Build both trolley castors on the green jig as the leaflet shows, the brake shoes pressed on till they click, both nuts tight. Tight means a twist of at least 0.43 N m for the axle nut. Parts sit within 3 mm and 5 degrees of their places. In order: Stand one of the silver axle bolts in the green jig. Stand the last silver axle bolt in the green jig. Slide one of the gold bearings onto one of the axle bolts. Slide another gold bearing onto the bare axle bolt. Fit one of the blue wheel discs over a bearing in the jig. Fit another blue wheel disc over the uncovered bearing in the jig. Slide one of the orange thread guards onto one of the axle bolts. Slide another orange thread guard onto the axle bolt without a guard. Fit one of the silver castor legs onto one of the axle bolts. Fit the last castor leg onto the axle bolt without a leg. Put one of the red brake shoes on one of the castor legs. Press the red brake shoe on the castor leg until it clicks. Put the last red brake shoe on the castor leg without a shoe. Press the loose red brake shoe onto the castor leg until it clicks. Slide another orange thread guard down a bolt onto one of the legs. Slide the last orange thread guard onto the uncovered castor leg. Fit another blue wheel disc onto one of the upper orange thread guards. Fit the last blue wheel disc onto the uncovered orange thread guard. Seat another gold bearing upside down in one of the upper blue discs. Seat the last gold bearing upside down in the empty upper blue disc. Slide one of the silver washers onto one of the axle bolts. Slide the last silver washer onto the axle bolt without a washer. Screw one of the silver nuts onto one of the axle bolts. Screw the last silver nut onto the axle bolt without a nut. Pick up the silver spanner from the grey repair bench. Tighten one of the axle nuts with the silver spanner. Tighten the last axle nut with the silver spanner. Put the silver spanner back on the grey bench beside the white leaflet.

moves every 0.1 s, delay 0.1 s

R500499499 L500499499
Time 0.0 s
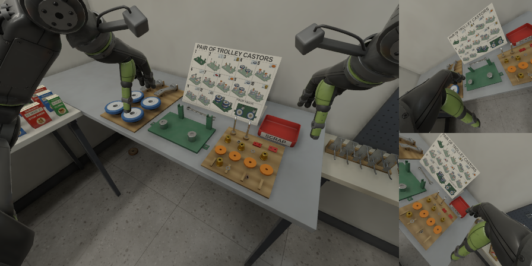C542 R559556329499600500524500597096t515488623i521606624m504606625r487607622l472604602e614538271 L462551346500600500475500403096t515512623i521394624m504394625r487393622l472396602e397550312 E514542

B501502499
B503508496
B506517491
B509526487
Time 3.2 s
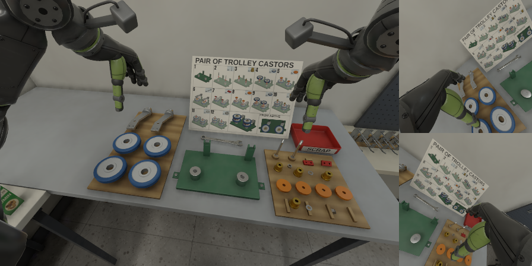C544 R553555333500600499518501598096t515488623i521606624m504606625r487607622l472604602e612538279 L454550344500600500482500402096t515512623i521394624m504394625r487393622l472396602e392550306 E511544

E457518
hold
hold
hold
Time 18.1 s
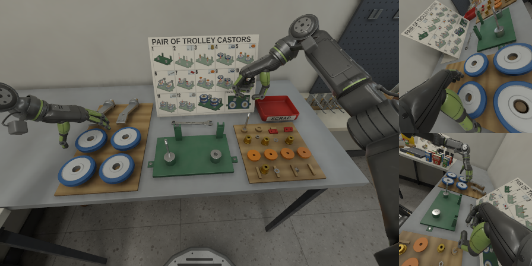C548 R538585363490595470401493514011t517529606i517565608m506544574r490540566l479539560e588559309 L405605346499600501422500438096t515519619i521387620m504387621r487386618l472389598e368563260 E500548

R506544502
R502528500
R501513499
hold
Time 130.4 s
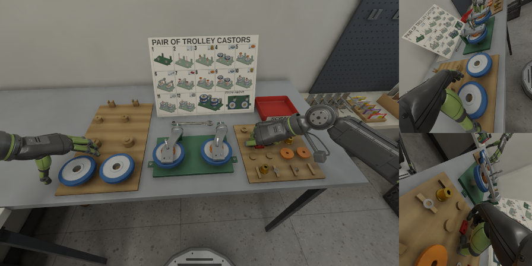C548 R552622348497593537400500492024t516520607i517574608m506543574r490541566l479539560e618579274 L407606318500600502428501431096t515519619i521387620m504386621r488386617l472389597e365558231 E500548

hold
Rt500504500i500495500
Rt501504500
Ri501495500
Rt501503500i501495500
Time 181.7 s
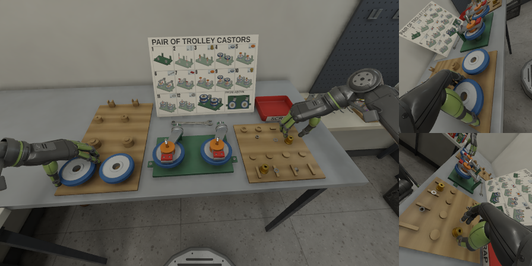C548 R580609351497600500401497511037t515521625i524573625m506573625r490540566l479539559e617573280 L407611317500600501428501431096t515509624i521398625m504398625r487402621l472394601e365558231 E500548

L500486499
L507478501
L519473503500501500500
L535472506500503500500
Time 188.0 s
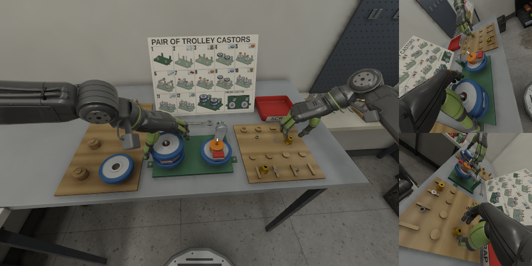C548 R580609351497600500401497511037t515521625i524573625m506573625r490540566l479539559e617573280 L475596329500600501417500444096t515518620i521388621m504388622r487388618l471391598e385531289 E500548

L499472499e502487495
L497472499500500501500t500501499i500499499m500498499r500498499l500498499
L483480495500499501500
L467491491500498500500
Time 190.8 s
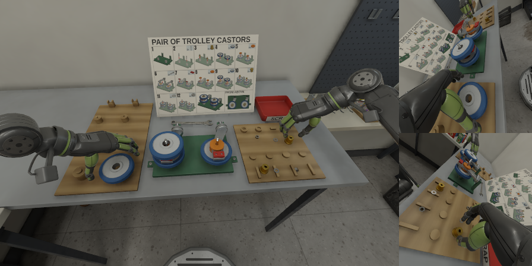C548 R580609351497600500401497511037t515521625i524573625m506573625r490540566l479539559e617573280 L436606319499600502422501438096t515519619i521387620m504386621r487386617l471389597e365549251 E500548

L500512500
L500507499
hold
hold
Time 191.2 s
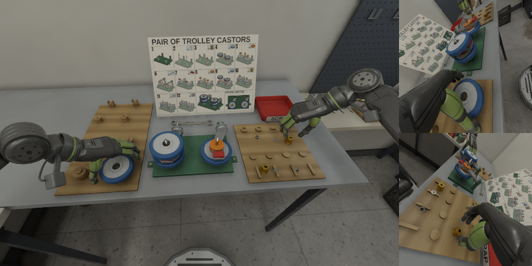C548 R580609351497600500401497511037t515521625i524573625m506573625r490540566l479539559e617573280 L436612320499600501422500438096t515519619i521387620m504386621r487386617l471389597e365549252 E500548

Lt500495503i500504503m500505503r500505503l501505503
hold
Lt500494503i500506503m500506503r500505503l500505504
Lt500493503i500507503m500506502r500505502l500504503
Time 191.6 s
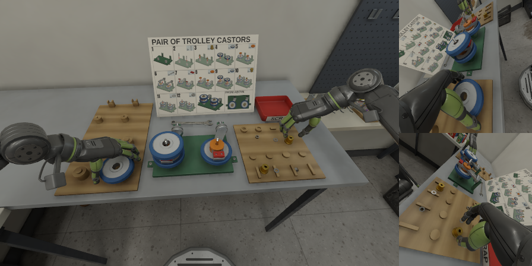C548 R580609351497600500401497511037t515521625i524573625m506573625r490540566l479539559e617573280 L436612319499600502422501438096t515515622i521391623m504390624r487390620l472393600e365549252 E500548

Lm500505501r500505501
Lt500496501m500505500r500505501l500503502
Lt500501499i500499499m500505500r500505500
Lt500502499m500506500r500505500
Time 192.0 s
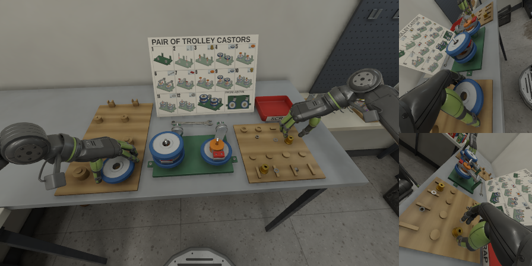C548 R580609351497600500401497511037t515521625i524573625m506573625r490540566l479539559e617573280 L436612319499600502422501438096t515511623i521395625m504397625r488396622l472397603e365549252 E500548

Lt500503499m500506500r500505500l500503502
Li501500500m500501500r500504500l500505503
Lt500495502i500502501m500501501
Lt500489503i500505502m500503501
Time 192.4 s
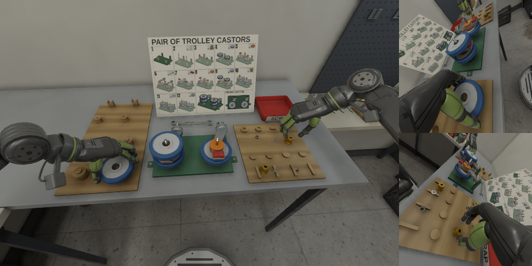C548 R580609351497600500401497511037t515521625i524573625m506573625r490540566l479539559e617573280 L436611320500600502422501438096t516514622i521398625m504400625r488403622l472402606e365549252 E500548

Lt500486503i500506502m500504501
L499499499m500505500
L500491499t500485504i500510502m500509500r500504500l500502501
L500481500
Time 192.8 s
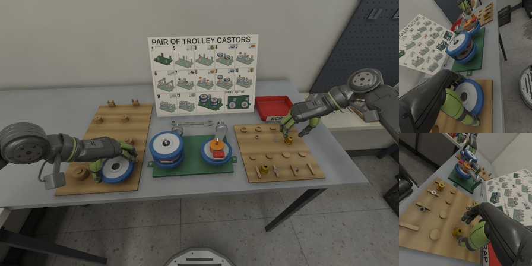C548 R580609351497600500401497511037t515521625i524573625m506573625r490540566l479539559e617573280 L436611319499600501422500438096t516510624i521398626m504400625r488403622l472404607e365549251 E500548

L502468500r500502500
L507458501t499483504i499507501r500502500
L521451503e505482519
L537452506500501500500e510471535
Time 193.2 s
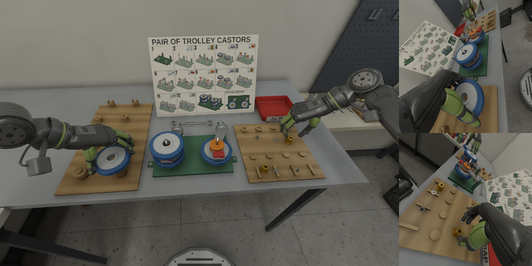C548 R580609351497600500401497511037t515521625i524573625m506573625r490540566l479539559e617573280 L439597320500600502422501438096t516512623i521401626m504401625r487405621l472406607e365548251 E500548

L552464508500502500500e519463549
L561479509499502500500e528462557
L565490510500502500500e537466559
L566496510500503500500e543471557
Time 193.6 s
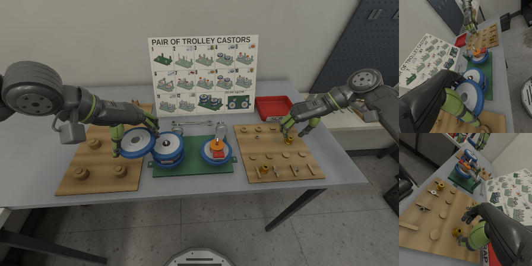C548 R580610351497600500401497511037t515521625i524573625m506573625r490540566l479539559e617573280 L461584324499600501420500440096t516512623i521401626m504401625r487405621l472406607e373534271 E500548

L566499509e550476554
L567499510501502499500e555481549
L567500510501503499500e559486543
L564500510e560492537
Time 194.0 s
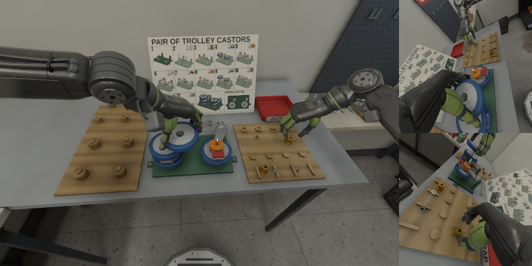C548 R580609351497600500401497511037t515521625i524573625m506573625r490540566l479539559e617573280 L490583328499600501418499443096t516512623i521401626m504401625r487405621l472406607e394522294 E500548

L554503508501502499500t498484504i500506501e551497528
L540507506e539502519
L520505503e521503510
L505501501
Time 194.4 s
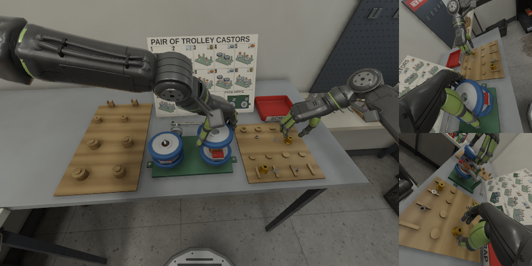C548 R580609351497600500401497511037t515521625i524573625m506573625r490540566l479539559e616573279 L511586331498600501417499445096t515512623i521401626m504401625r487405621l472406607e416520306 E500548

hold
hold
hold
hold
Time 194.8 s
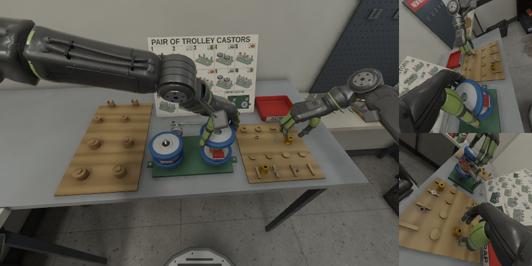C548 R580609351497600500401497511037t515521625i524573625m506573625r490540566l479539559e617573280 L512586332499600502417500445096t515512623i521401626m504401625r487405621l472406607e418520307 E500548

L498499499
hold
hold
hold
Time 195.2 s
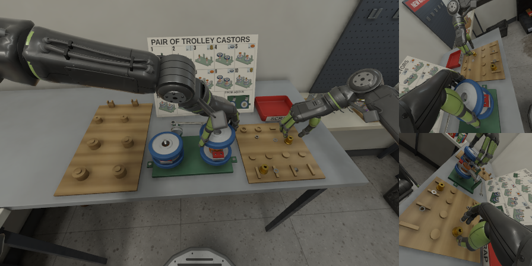C548 R580609351497600500401497511037t515521625i524573625m506573625r490540566l479539559e617573280 L512586332499600502417500445096t515512623i521401626m504401625r487405621l472406607e418520307 E500548

L499498500
hold
L499504499
L499514498
L499516498
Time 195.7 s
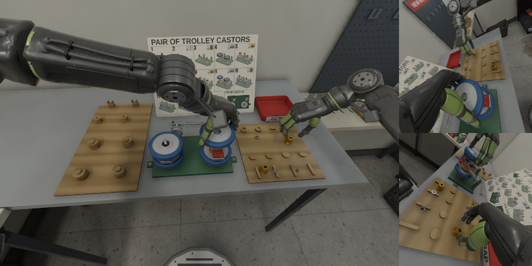C548 R580609351497600500401497511037t515521625i524573625m506573625r490540566l479539559e617573280 L512587332499600502417500444096t515512623i521401626m504401625r487405621l472406607e418521307 E500548

L499510499
L499503499
L499501499
hold
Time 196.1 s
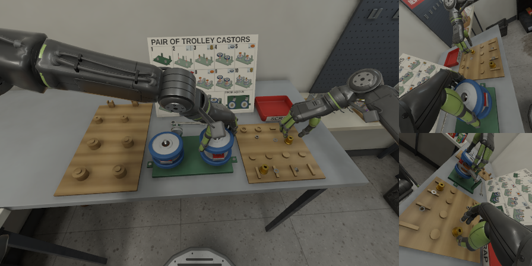C548 R580609351497600500401497511037t515521625i524573625m506573625r490540566l479539559e617573279 L512592332499600502417500444096t515512623i521401626m504401625r487405621l472406607e418524308 E500548

L499500499
hold
hold
hold
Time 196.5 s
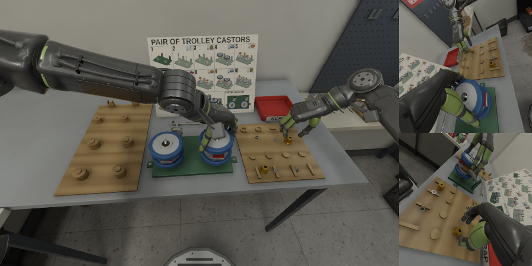C548 R580609351497600500401497511037t515521625i524573625m506573625r490540566l479539559e617573280 L512592332499600502417500444096t515512623i521401626m504401625r487405621l472406607e418524309 E500548

L500503499500500501500
L501507499501501502500
L501508499502501502500
L500507499502500502500t499489503i499505501m500506500
L500505499t500496501i500502500m500502500r500501500
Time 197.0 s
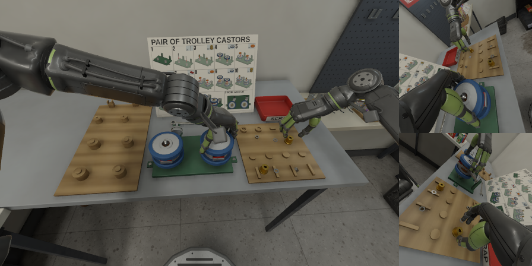C548 R580609351497600500401497511037t515521625i524573625m506573625r490540566l479539559e617573280 L512595332497600503416499445096t515512623i521401626m504401625r487405621l472406607e420525310 E500548

Lt500501500i500499500m500499500r500499500l500499500e503498500
Lt500502499i500496500m500496500r500496500l500497499
Lt500504498i500496499m500495500r500495500l500495498
Lt500508495i500490496m500488497r500485497l500488494
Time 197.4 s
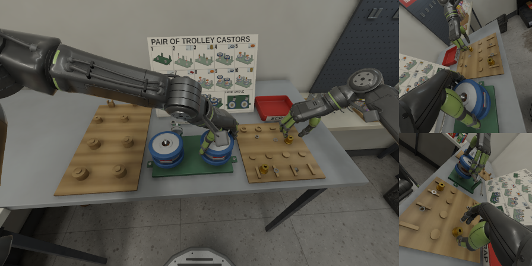C548 R580609351497600500401497511037t515521625i524573625m506573625r490540566l479539559e617573280 L513596333496600504417499445096t515514622i521399625m504399625r487403621l472406607e421524310 E500548

Lt500504497i500491496r500486497l501491495
Lt500501499m500494498
Lt501499501l500496497
Ll499496498
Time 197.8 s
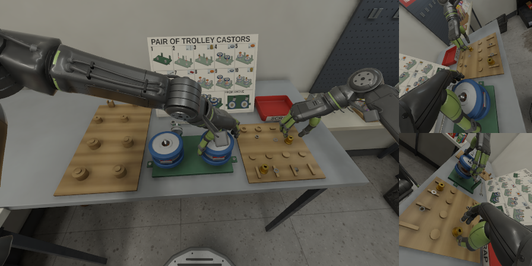C548 R580609351497600500401497511037t515521625i524573625m506573625r490540566l479539559e616573280 L513596332496600504416499445096t515519619i521389621m504388623r487388619l473395602e421524310 E500548

hold
Lt499500500l499496497
hold
L499497499
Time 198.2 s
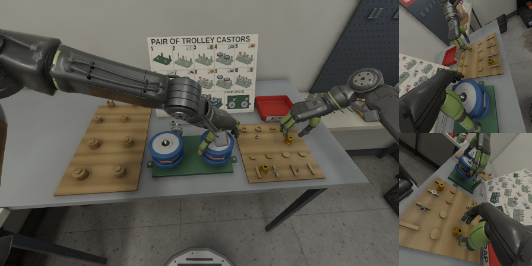C548 R580609351497600500401497511037t515521625i524573625m506573625r490540566l479539559e617573280 L513596332496600504416499445096t516518620i521389621m504388623r487387618l472391599e421524310 E500548

L499488499
L499478499
L499474499
L499476499
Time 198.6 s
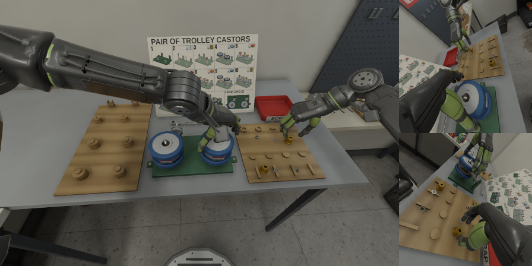C548 R580609351497600500401497511037t515521625i524573625m506573625r490540566l479539559e617573280 L513592332496600504417499445096t515518620i521389621m504388623r487387618l472390598e421522309 E500548

L499485499
hold
hold
hold
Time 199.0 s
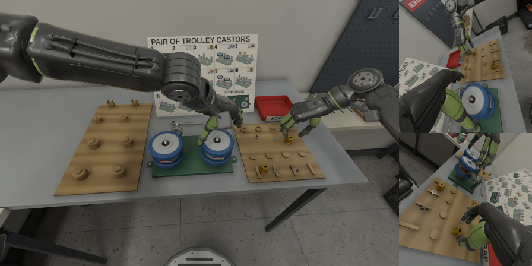C548 R580609351497600500401497511037t515521625i524573625m506573625r490540566l479539559e617573280 L513585332496600504416499445096t515518620i521389621m504388623r487387618l472390598e420519307 E500548

hold
Lt500499500i500501500r500502500
Lt500497502i501502502m501502501r500523503l501508505
Lt500496503i502504503m502504502r501555490l503538509
Lt500495502i502505502m502505502r503565460l506565488
Lr503542450l506557460
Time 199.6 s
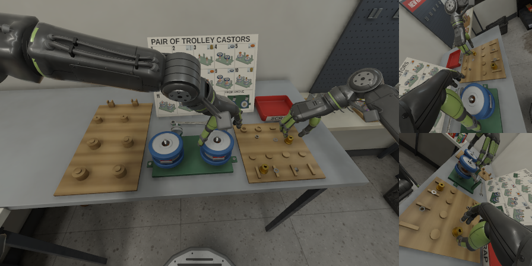C548 R580609351497600500401497511037t515521625i524573625m506573625r490540566l479539559e617573280 L513586332496600504416499445096t515516622i522390623m505390624r487417620l473405606e420519307 E500548

Lt500498501m501502501r501514463l501527458
Li501497499r501501485l502504475
Lr500500495l502500494
R499500499 L498498499500500499500t500489501i501504500m500506500l501500496
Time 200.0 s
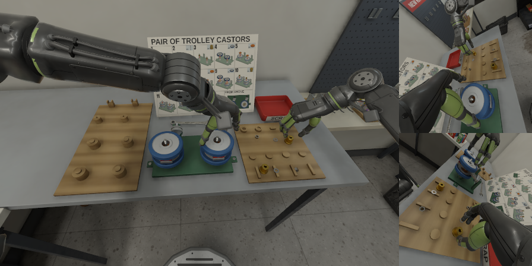C548 R580609351497600500401497511037t515521625i524573625m506573625r490540566l479539559e617573280 L513586332496600504416499445096t515513623i523398625m506393625r490460568l478461563e420519307 E500548

R499505499 L493496499500500493500t500488501i500511500m500512500r500500499
R499511499 L486493500501500485500t500486501m500512500e466513492
R498512499 L477489501501500474500t500488500i500506498m500512500e445526483
R498510499t500505500i500495500m500495500 L471486501501501466500t500487500i500509499m500512500
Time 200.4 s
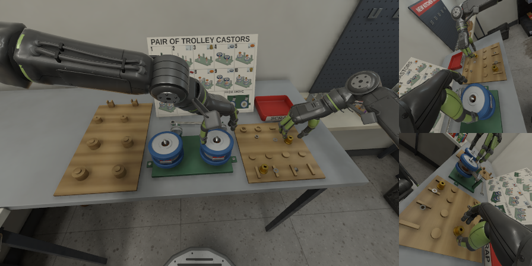C548 R580612351497600500401497511037t515521625i524573625m506573625r490540566l479539559e616574279 L510584333507600504417508445079t515500624i523408626m506404625r490460566l478461560e412522306 E500548

R498506499 L468486501501501463500t500488500i500512500m500512500
Rt500505500i500494500m500495500 L468486501502500463500t500496500i500513500m500512500
Rt500505500i500495500m500495500 L470487502502500462500t500497500i500505500m500505500
Rt500505500i500494500m500495500 L471488502502500462500t500498500i500504500m500504500e476517473
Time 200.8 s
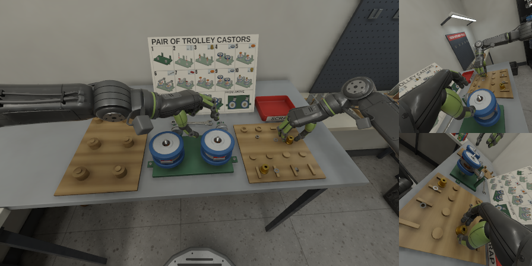C548 R580615351497600500401497511027t515525625i524568626m506568625r490540566l479539559e617575279 L500578334555583506432550446051t515486625i523420625m506420625r490460566l478461560e386541292 E500548

Rt500505500i500494500m500495500 L471488502501500462500t500497500e483523480
Rt500505500i500494500m500495500 L472490501501501462500t500499500i500501500e490529489
R499499499i500494500m500495500 L473491502502501463500t500494499i500503500m500504499r500500498l501500499
Rt500504499i500498499m500499499 L476491503501501466500t500498500i500501500m500501500r500500499l501500500
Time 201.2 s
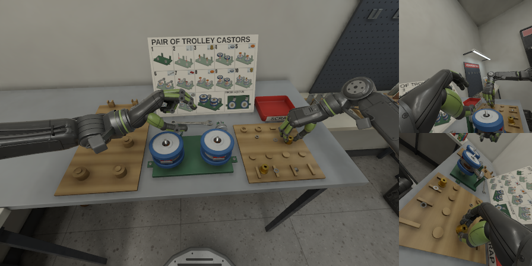C548 R580615351497600500401497511016t515530625i524561626m506562626r490540566l479539559e616575279 L489571335591541508469580449046t515484624i523424625m506423625r490460566l478461560e377550283 E500548

Rt500509497i499498498m500498498r500501498l500500499 L482493502501501474500i500499500m500499500r500500501
Rt501512496i499497498m500497498r500500497l500500497 L489496501501500483500t500502500r500500501
Rt501510497m500496498r500500497 L496497500501500491500t500501500i500499500
Ri499494499m500495498r500500497l501500497
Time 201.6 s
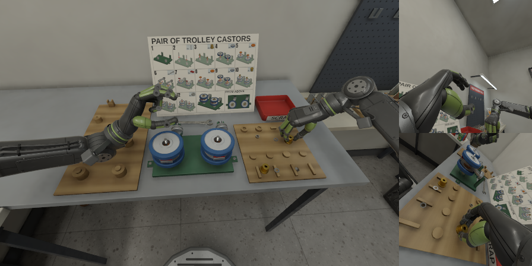C548 R580615351497600500401497511015t515532624i524561625m506562625r490540565l479540558e617575279 L481567336600503508501587451043t515482624i523424625m506424625r490460566l479461560e378559283 E500548

Rr500500497 L500499499
Rr500500497l501501498
R499498499r500500497l500500498
R497492499499500501500
